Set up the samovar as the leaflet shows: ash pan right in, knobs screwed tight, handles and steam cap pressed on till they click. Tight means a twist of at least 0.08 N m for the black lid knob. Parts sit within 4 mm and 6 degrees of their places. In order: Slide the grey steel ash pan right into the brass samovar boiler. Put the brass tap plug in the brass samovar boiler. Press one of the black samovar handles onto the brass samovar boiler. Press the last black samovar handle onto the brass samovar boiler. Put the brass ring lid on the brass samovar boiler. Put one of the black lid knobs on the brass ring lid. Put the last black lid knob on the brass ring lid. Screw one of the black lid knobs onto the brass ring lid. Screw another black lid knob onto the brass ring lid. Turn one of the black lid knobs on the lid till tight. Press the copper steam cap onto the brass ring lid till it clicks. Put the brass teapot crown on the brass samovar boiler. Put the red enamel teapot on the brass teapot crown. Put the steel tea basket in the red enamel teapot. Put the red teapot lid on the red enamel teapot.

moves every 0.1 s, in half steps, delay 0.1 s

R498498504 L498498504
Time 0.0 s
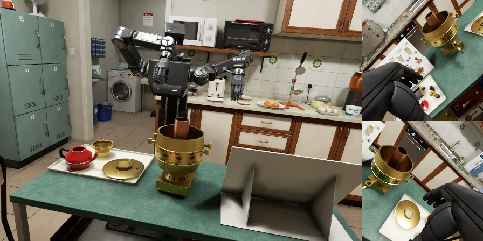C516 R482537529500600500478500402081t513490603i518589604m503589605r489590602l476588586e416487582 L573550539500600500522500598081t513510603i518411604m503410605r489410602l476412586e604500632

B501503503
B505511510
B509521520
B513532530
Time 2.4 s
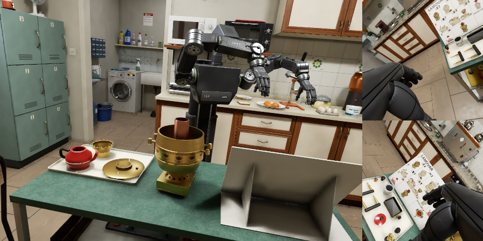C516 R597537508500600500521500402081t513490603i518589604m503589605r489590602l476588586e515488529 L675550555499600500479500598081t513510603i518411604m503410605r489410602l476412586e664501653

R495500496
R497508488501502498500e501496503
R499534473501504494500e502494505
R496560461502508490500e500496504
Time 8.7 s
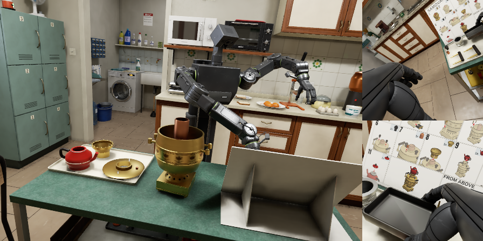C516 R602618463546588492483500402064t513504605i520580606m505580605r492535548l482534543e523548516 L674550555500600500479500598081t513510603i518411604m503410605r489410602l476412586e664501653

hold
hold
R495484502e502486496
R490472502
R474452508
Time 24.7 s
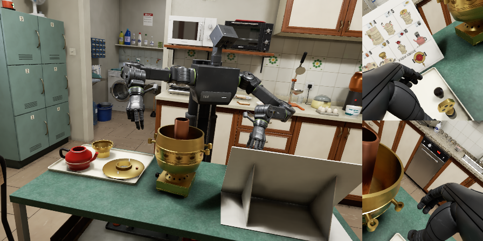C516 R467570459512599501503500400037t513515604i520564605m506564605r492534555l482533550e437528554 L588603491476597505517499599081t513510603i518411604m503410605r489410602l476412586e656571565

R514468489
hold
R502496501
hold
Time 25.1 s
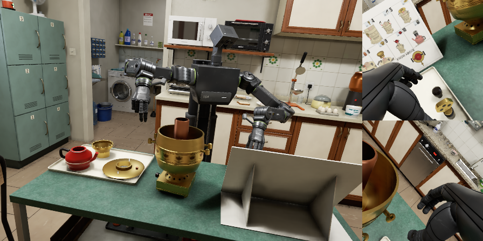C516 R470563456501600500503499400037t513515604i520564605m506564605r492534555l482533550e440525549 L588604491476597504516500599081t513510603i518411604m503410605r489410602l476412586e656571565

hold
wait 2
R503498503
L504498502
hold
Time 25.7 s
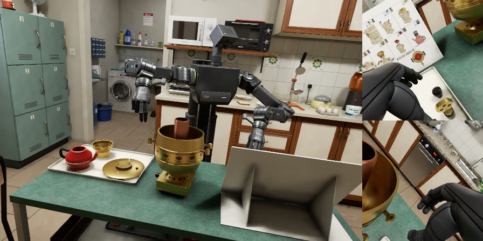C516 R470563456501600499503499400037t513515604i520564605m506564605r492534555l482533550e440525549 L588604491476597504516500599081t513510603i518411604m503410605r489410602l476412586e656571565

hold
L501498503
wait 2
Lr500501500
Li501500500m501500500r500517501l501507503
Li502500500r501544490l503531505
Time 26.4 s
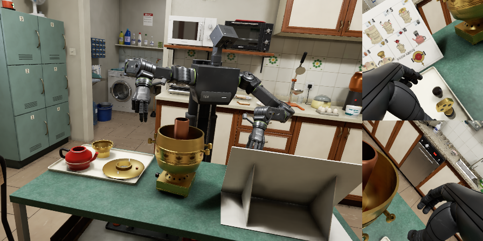C516 R470563456501600499503499400037t513515604i520564605m506564605r492534555l482533550e440525549 L588604491476597504516500599081t513510603i518411604m503410605r489410602l476412586e656571566

Lm502500500r502553464l506551489
Lr502537456l505546464
Ll505523461
Lr501501488
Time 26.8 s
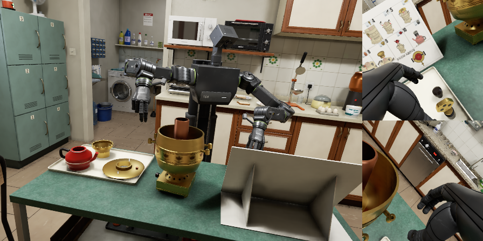C516 R470563456501600499503499400037t513515604i520564605m506564605r492534555l482533550e440525549 L588604491476597504516500599081t513510603i520411604m505410605r491466571l482464576e656571566

Ll500500494
L501500503t500498501i500505501m500503500r500499496l500500497
L499506502t500492501i500511501m500508500
L495512502t500489501i500514501m500512500l500499498
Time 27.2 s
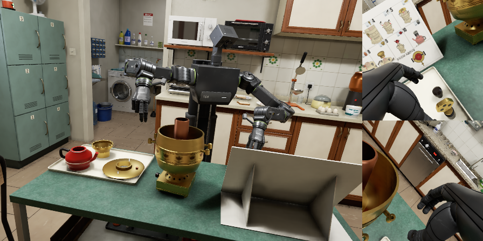C516 R470563456501600499503499400037t513515604i520564605m506564605r492534555l482533550e440525549 L588604491476597504516500599081t513510603i520412605m505411605r492467558l483468552e656571566

L494516504500502500500t500488501i500512500m500512500
L494518504t500488500i500511500m500512500
L496522505t500488500i500511500m500512500
R503496503 L496526505t500489500i500511500m500512500
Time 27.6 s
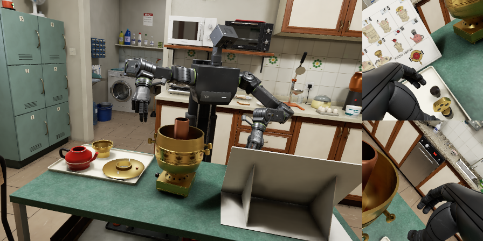C516 R470563456501600499503499400037t513515604i520564605m506564605r492534555l482533550e440525549 L587607491476597504517500599057t513497605i520429605m505425605r492466555l482467550e655573566

L493532506t500489500i500505500m500511500
L491534505t500495500i500505500m500505500
L491536505t500497500m500504500
L492532503t500495500i500505500m500504500
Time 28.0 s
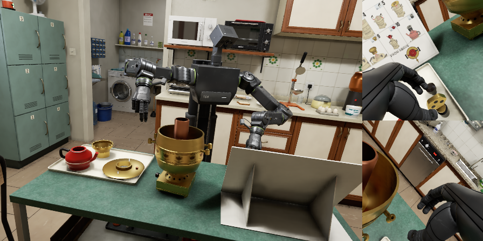C516 R470563456501600499503499400037t513515604i520564605m506564605r492534555l482533550e440525549 L586611491476597504517500599034t513485605i520438606m505438605r492466555l482467550e654575566

L495524502t500489500i500509500m500510500
L497514501t500488500i500511500m500511500
Lt500492500i500506500m500505500
L501502503t500495500i500507500m500506500
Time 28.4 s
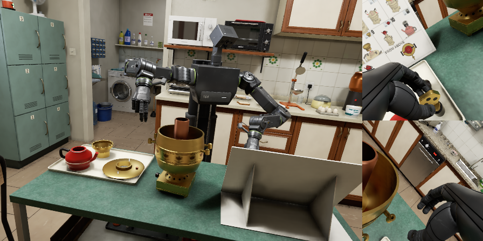C516 R470563456501600499503499400037t513515604i520564605m506564605r492534555l482533550e440525549 L585617491476597504517500599015t513475605i520447606m505447606r492466555l482467550e652577567

Lt500495500i500506500m500506500
L501502503t500495500i500507500
Lt500499499i500504499
Lt501490496i499506497m500504497
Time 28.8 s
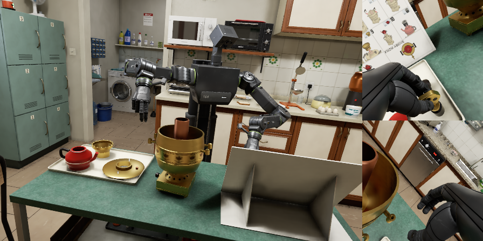C516 R470563456501600499503499400037t513515604i520564605m506564605r492534555l482533550e440525549 L584617492476597504517500599005t513471605i520453607m506453606r492466555l482467550e652577567

L501500503500502500500t502481492i498509495m499507495r500500497l500500498
L501496503t503474489i497510495m499509495
L501482503
L501464503i497511495m499510495r500500498l501500498
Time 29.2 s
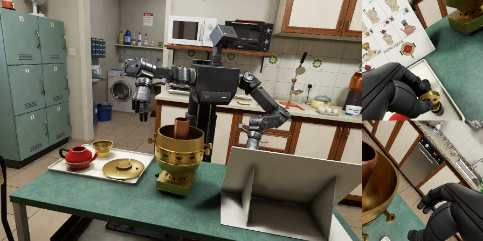C516 R470563456501600500503499400037t513515604i520564605m506564605r492534555l482533550e440525549 L584618492476597505518500598003t512470604i520455606m505454605r492466553l482467548e652577567

L500452504r500500498
L500450504t503478490i498513494r500500498l501500498
L501464503e506482492
Lr500500498l500500498e502486495
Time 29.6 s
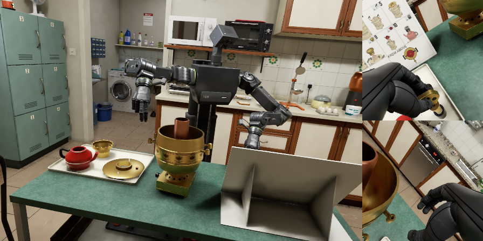C516 R470563456501600499503499400037t513515604i520564605m506564605r492534555l482533550e440525549 L584611492476597504518500598003t513469604i520454606m505454605r492466551l483467546e653575566

L501494503
hold
Lr500499498l500499499
L501496503
L501486503
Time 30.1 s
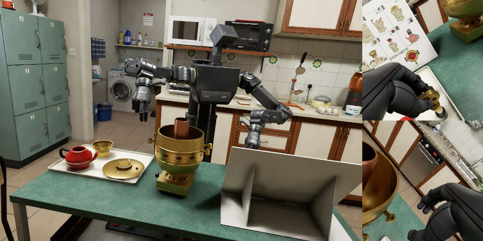C516 R470563456501600499503499400037t513515604i520564605m506564605r492534555l482533550e440525549 L584609492476597505518500598002t513469604i521455606m505453605r492466549l482467544e654573565

L502470501
L500442500r499499499l500499499
L498414499
L495388498500496500500e507442466
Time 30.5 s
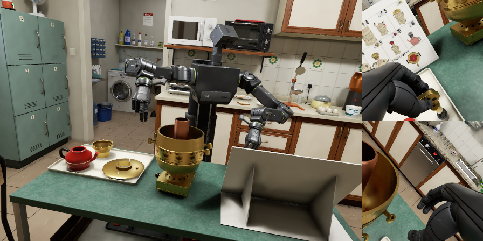C516 R470563456501600499503499400037t513515604i520564605m506564605r492534555l482533550e440525549 L584604492476597504518500598002t513469604i521455606m505453605r492465548l482466543e654572564

L494372495501494503500e513412456
L489366495502492505500e514386454
L486364498505490509500e512374459
L479364502507490510500e506370468
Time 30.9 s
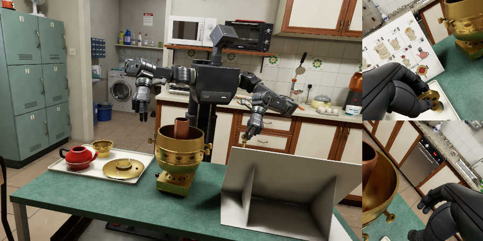C516 R470563456501600500503499400037t513515604i520564605m506564605r492534555l482533550e440525549 L583584491475597504515500599002t512469604i521455606m505453605r491465547l482465543e656559558

L473368507508488512500e495370472
Re502502496 L454380519508488512500e486372476
L435400537505486509500e476374480
R501498503 L422440562499484502500e467382485
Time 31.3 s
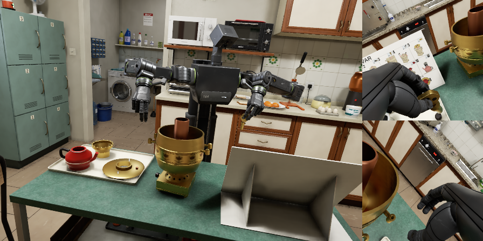C516 R470563456501600500503500400037t513515604i520564605m506564605r492534555l482533550e440525549 L577561491468595506508497600002t512469604i521455606m504453605r491465547l482465543e656536552

Re503494497 L426484581496484494500e462392492
L461524581494484489500e476412505
L499546572495488487500e492434514
L524546550496490489500e504464515
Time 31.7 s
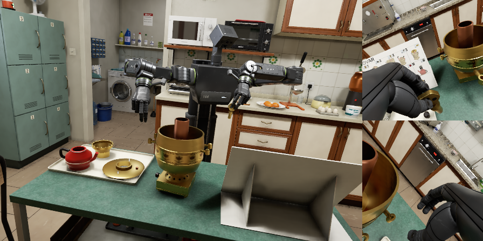C516 R470563456501600500503500400037t513515604i520564605m506564605r492534555l482533550e440525549 L565555503470595501498498600002t512469604i521455606m504453605r491465547l482465543e651516551

L525534533499494493500
L517518516t504478491i496513494r500499500
hold
hold
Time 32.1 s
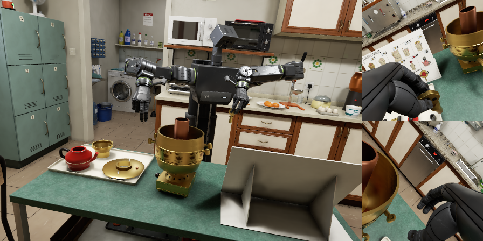C516 R471563456501600500503499400037t513515604i520564605m506564605r492534555l482533550e440524549 L569562510475597498493500600002t512469604i521455606m504453605r491464547l482465543e652512553

hold
hold
B501500499
B505496491
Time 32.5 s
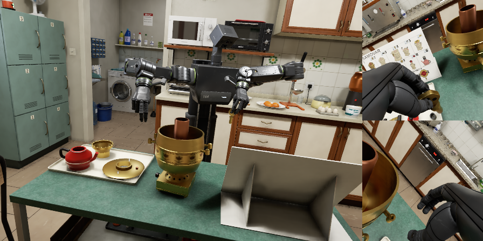C516 R470563456501600499503499400037t513515604i520564605m506564605r492534555l482533550e440524549 L569562510475597498493500600002t513469604i521455605m504454605r491464547l482465543e652512553

B512488476
B519478458
B526471444
B531466435
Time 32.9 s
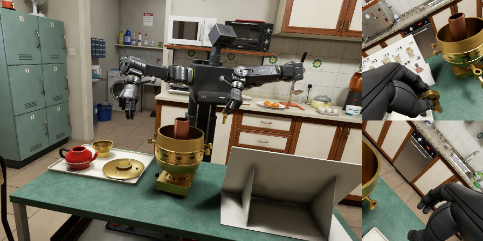C516 R453562457500600499495499400037t513515604i520564605m506564605r492534555l482533550e433524551 L556562502474597500502500600002t513469604i521455605m504454605r491464547l482465543e644512542

R495500502500498500500 B532465431
R502496505 B531465432
B528469439
Lt505477490i496514494 B523475451
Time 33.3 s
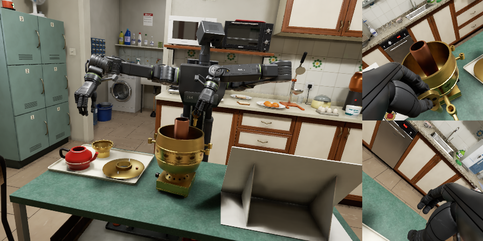C516 R415563462500600500478500402037t513515604i520564605m506564605r492534555l482533550e410524561 L524563489475597505519500598002t513469604i521455605m504454605r491464547l482465543e615512510

B515484467
B507492485
Lt504477490i493514493
hold
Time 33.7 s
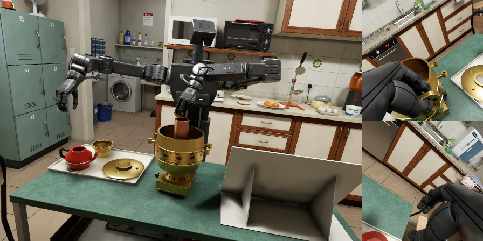C516 R393563469500600499468500405037t513515604i520564605m506564605r492534555l482533550e399524568 L504562485476597508529500596002t513470605i524457605m505454605r491464547l482465543e598512496

hold
hold
hold
hold
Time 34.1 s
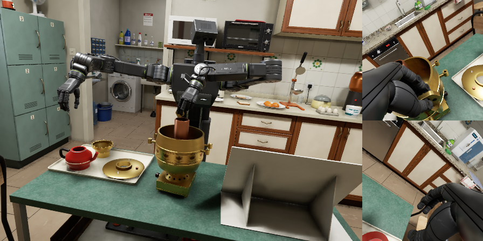C516 R394563470500600499468499405037t513515604i520564605m506564605r492534555l482533550e399524567 L505562485476597507529500596002t513470605i521456605m505454605r491464547l482465543e598512496

hold
hold
hold
hold
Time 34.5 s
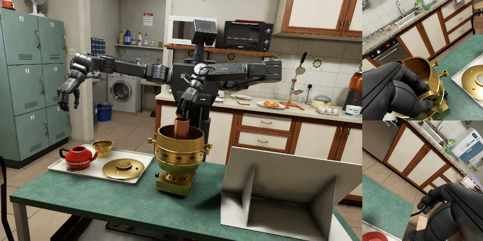C516 R394563470500600499468499405037t513515604i520564605m506564605r492534555l482533550e399524567 L505562485476597507529500596002t513470605i521456605m505454605r491464547l482465543e598512496

L504494502
L510492502
L527506503498498499500
L543530502497496497500
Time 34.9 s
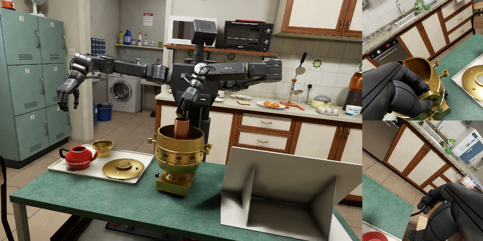C516 R394563469500600499468500405037t513515604i520564605m506564605r492534555l482533550e399524567 L506562485476597507529500596002t513470605i521456605m505454605r491464547l482465543e599512496

L559554500496494494500
L565568501496492494500
L552572501496494494500t506477490
L533570504497496497500e514534498
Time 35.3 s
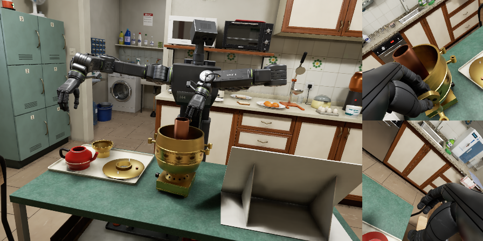C516 R394563469500600499468500405037t513515604i520564605m506564605r492534555l482533550e399524567 L515571484479598504525501597002t513470605i521456605m505454605r491464547l482465543e605516497

L514556504497498497500
L506538505
L503520503
hold
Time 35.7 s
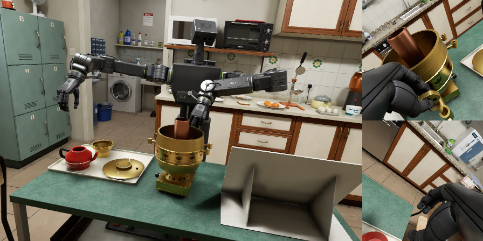C516 R394563469500600499468500405037t513515604i520564605m506564605r492534555l482533550e399524567 L518581485480598503524502597002t513470605i521456605m505454605r491464547l482465543e606521496

hold
hold
hold
L498500499500496500500e490494498
L496502498502492501500e482490496
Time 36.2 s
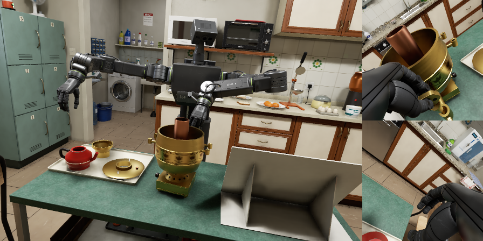C516 R394563470500600499468500405037t513515604i520564605m506564605r492534555l482533550e399524567 L518581485480598503524502597002t513470605i521456605m505454605r491464547l482465543e606522496

L496502498e486490496
L499502502e490494498
L503508503e492496499
L504514502e492498499
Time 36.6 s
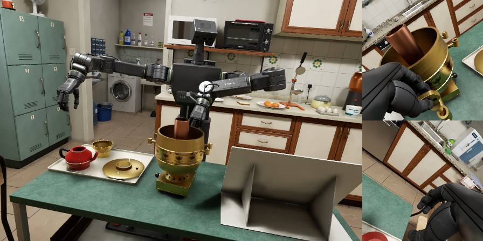C516 R394563469500600499468500405037t513515604i520564605m506564605r492534555l482533550e399524567 L517582484480598503521501598002t513470605i521456605m504454605r491464547l482465543e604520496

L504520502500500500500e495502498
L504524502
L502530501
L502534501
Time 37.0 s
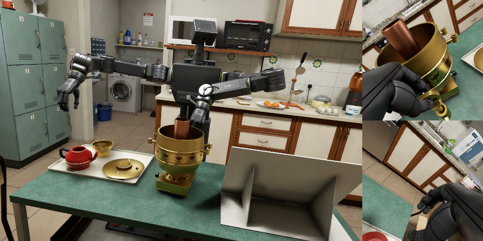C516 R394563470500600499468500405037t513515604i520564605m506564605r492534555l482533550e399524567 L517586484480598503521501598002t513470605i521456605m504454605r491464547l482465543e603521495

L501534503
L501526503
L501514503
L501506503
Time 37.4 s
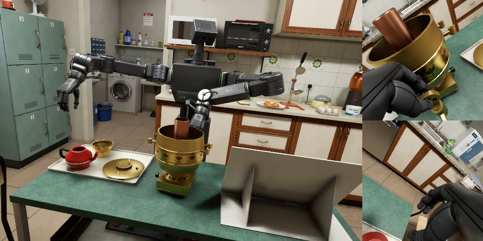C516 R394563469500600499468500405037t513515604i520564605m506564605r492534555l482533550e399524567 L517591484480598503521501598002t513470605i521456605m504454605r491464547l482465543e602525494

hold
hold
hold
R508490501500498500500 Lt502487496i497507497m500505498
R516484498500492500500 Lt500499500i500501500m500501500
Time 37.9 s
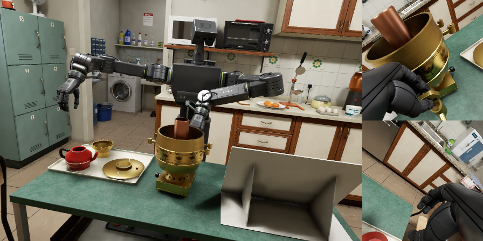C516 R394563470500600499468500405037t513515604i520564605m506564605r492534555l482533550e399524567 L517592484480598503521501598002t513470605i521456605m504454605r491464547l482465543e602525494

R539484496500482500500 Lt500501500i500499500m500499500
R563490496500470500500 L504498502t500501500i500499500m500498500
R585498492500456500500 Lt500501499i500498499m500498499
R597502489500446500500 Lt501502499i500497499m500497499
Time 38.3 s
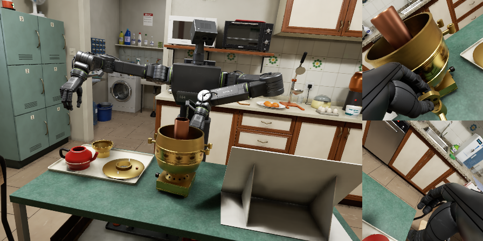C516 R399561469500600500477500403037t513515604i520564605m506564605r492534555l482533550e399523566 L517592484480598503521501598006t513472605i522454606m505452605r491464547l482465543e602525494

R599506485500440500500 L504496502t500507499i500490499m500493500r500502502l500500502
R598508487500438500500 L504490502t500505500i499492500r500501503l500501503
R599506490500438500500 L508478506t499503500r500502506l500502505
R600506492500440500500e513492462 L512462508m501497500
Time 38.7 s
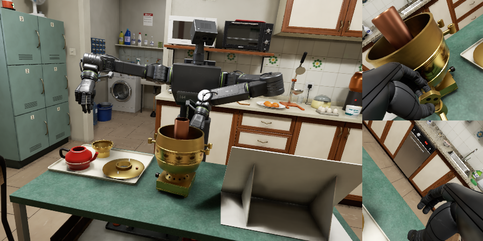C516 R414562466500600500507500400037t513515604i520564605m506564605r492534555l482533550e400523563 L517592484480598503521501598015t513476604i521448605m505448605r492465548l482465544e602525495

R595504492501446498500 L522440514499500497500t500499500m501498500r500500503l500500502
R587502493501454498500 L534426517t500502500i499497500m501497500r500500502l500500501e530436526
R566502495501466498500 L565440501498500490500t500508500i499491500m500492500r500500502l501500502e553440539
R545500498500478500500 L594468481498498484500t500513500i500486500m500487500e575462549
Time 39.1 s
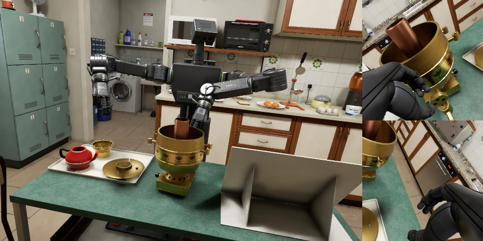C516 R432563464500600500543500410037t513515604i520564605m506564605r492534555l482533550e402522556 L520583486481598502521502598021t513477604i520444605m505444605r492466554l482467548e606519497

R524500500 L606496469498498479500t500517500i500483500m500483500l500500501e580490547
R513500501498496499500 L600512468497498481500t500518500i500482500m500482500e567502541
R504498500 L573514474497500483500t500517500i500482500m500482500e546504529
L548512482497500488500t500516499i500486499m500485500e527504519
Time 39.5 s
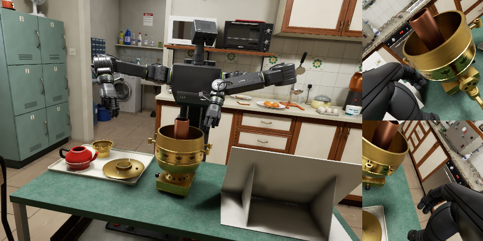C516 R438563464500600500552500415037t513515604i520564605m506564605r492534555l482533550e403523553 L537579482491600501520501598057t513495605i520425605m506426605r492466555l482467550e619514505

L524504491e512504508
Li500497499
L504500502
hold
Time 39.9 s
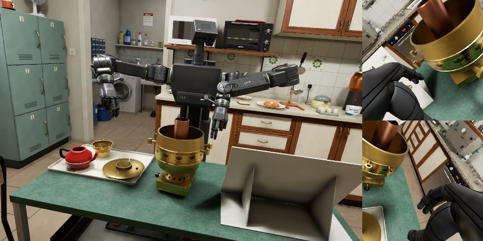C516 R438563463500600500552500415037t513515604i520564605m506564605r492534555l482533550e403523553 L543581479496600499520501598081t512510603i520413605m506411605r492466555l482467550e623515508

hold
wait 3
R498498504 L499498502
hold
hold
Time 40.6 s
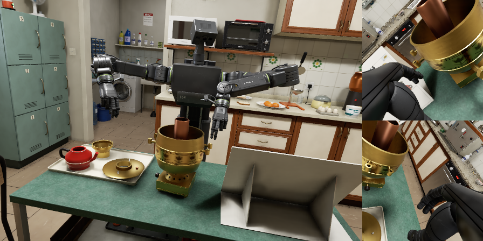C516 R438563463500600500552500415037t513515604i520564605m506564605r492534555l482533550e403523554 L543581479496600499520501598081t512511603i520411604m506411605r492466555l482467550e623515507

hold
hold
B497498500
B487494500
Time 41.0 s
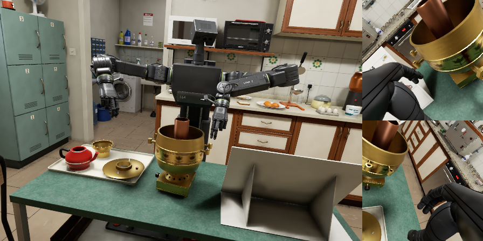C516 R437563463500600500552500415037t513515604i520564605m506564605r492534555l482533550e403523554 L543581479496600499520501598081t512511603i520411604m506411605r492466555l482467550e622515507

B474487499
B461481499
B452477499
L496496509 B447474498
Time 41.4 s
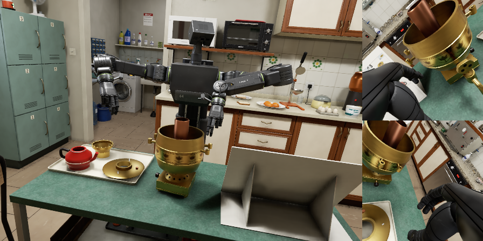C516 R433563476500600500552500415037t513515604i520564605m506564605r492534555l482533550e399523565 L539581492496600500520501598081t512511603i520411604m506411605r492466555l482467550e619515517

B446474498
B449475499
B457479499
R505500498 B468484499
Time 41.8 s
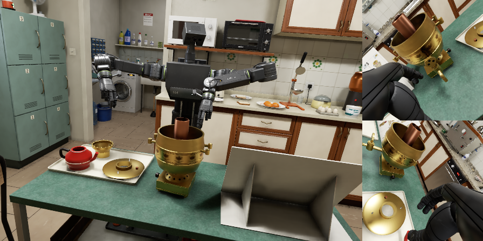C516 R425563501500600500552500414037t513515604i520564605m506564605r492534555l482533550e392523588 L531581516496600499521502598081t512511603i520411604m506411605r492466555l482467550e611515540

B481491499
R507502494502500501500
hold
R504500495
